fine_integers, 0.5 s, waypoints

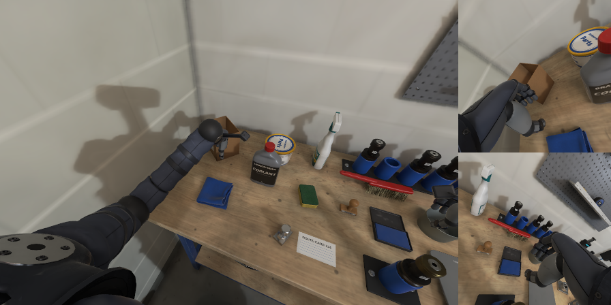R 524 -373 262, 16 -5 -99, 94 -31 17, 35, tips 15 22 124, 21 72 125, 4 72 125, -13 73 122, -27 74 109. L 619 257 177, 6 1 -100, -96 -26 -6, 44, tips 15 -17 124, 21 -76 125, 4 -77 125, -13 -77 122, -27 -79 109. Camera 126 31 694, 66 27 -70, 37 -93 0
52361,-37345,26213,24301,17602,1521,3539,1492,2166,12435,2098,7214,12519,386,7196,12512,-1268,7251,12190,-2749,7447,10881,61853,25681,17684,-24545,18808,-606,4405,1520,-1730,12427,2084,-7621,12545,405,-7650,12480,-1258,-7655,12163,-2704,-7876,10897

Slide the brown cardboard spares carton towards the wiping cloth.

52376,-37346,26200,24304,17608,1523,3540,1485,2174,12435,2168,7234,12579,385,7177,12496,-1239,7183,12190,-2742,7453,10878,68210,26963,19135,-27410,14116,-448,4388,1530,-1706,12428,2082,-7631,12544,408,-7657,12476,-1257,-7670,12164,-2701,-7894,10895
